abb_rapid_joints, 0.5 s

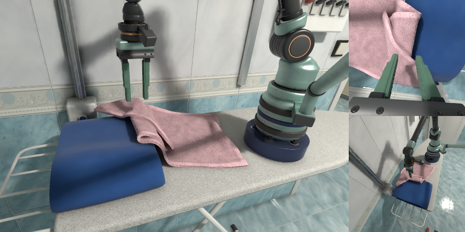R joints -29 19 104 57 69, 360 201 1035, 0 0 -100, 65 76 0, 34. Camera 69 610 1244, 36 -81 -47, -90 -43 5
MoveAbsJ [-29.2,19.0,104.2,56.9,69.3], vmax, fine, tool0;
g_MoveTo 34.4;

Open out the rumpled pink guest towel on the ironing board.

MoveAbsJ [-36.8,7.8,126.2,46.6,62.2], vmax, fine, tool0;
